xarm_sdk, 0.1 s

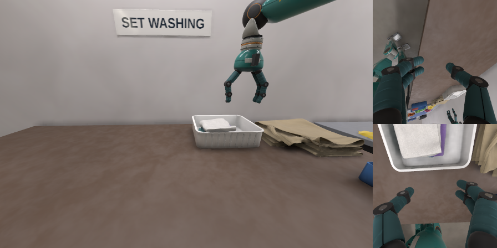R 372 -508 218, 1 0 -100, -64 -77 0, 85, tips 0 -52 146, 12 51 147, -12 50 146. L 483 280 182, 9 -41 -91, 89 -38 27, 44, tips 0 31 145, 12 -30 147, -12 -30 147. Base. Head -42 20. Camera 177 -62 282, 70 -63 -34, -67 -74 0
right.set_servo_cartesian([372.3, -507.6, 217.7, -179.9, -0.3, -40.0])
right.set_gripper_position(574)
right.move_thumb(0.0, -51.6, 145.6)
right.move_index(11.5, 50.9, 146.8)
right.move_middle(-11.5, 50.4, 146.5)
left.set_servo_cartesian([482.9, 280.5, 182.3, 163.7, 19.2, 61.2])
left.set_gripper_position(295)
left.move_thumb(0.0, 31.0, 145.5)
left.move_index(11.5, -29.9, 146.8)
left.move_middle(-11.5, -29.9, 146.9)
base.move(0.0, 0.0, 0.0)
head.move(-42.1, 20.0)

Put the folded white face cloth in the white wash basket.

right.set_servo_cartesian([341.3, -497.1, 223.6, -180.0, 0.0, -40.0])
right.set_gripper_position(631)
right.move_thumb(0.0, -56.1, 145.6)
right.move_index(11.5, 55.0, 146.8)
right.move_middle(-11.5, 55.4, 146.4)
left.set_servo_cartesian([482.9, 280.5, 182.5, 163.7, 19.1, 61.2])
left.set_gripper_position(298)
left.move_thumb(0.0, 30.4, 145.5)
left.move_index(11.5, -29.4, 146.8)
left.move_middle(-11.5, -29.4, 146.9)
base.move(0.1, 0.1, 0.0)
